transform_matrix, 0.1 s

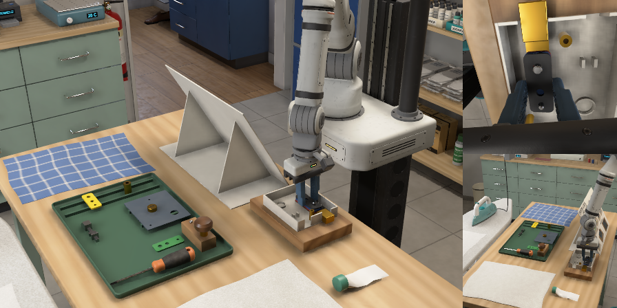R 354 244 62, -6 0 -100, 100 -1 -6, 29. Base. Camera 1240 1314 933, -46 -75 -47, -84 54 -2
matrix: 0.013 0.998 -0.059 0.354 1.000 -0.013 0.002 0.244 0.002 -0.059 -0.998 0.062; gripper: 0.029
base: 0.000 0.000 0.000

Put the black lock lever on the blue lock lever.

matrix: 0.013 0.998 -0.060 0.353 1.000 -0.013 0.002 0.243 0.002 -0.060 -0.998 0.062; gripper: 0.043
